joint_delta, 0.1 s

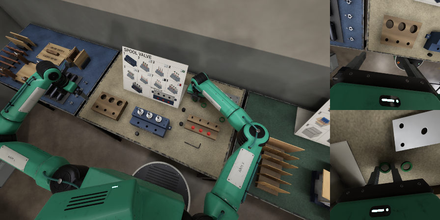R joints 83 20 -94 71 -94 82 -123, 700 -98 26, 0 0 -100, -10 -99 0, 34. L joints 91 89 -74 113 97 -105 19, 434 520 231, 0 0 -100, -10 -100 0, 110. Torso joints 594. Base. Camera 209 -113 942, 36 18 -92, 31 -95 -7

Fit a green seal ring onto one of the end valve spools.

R511501505504507512502466 B500500500
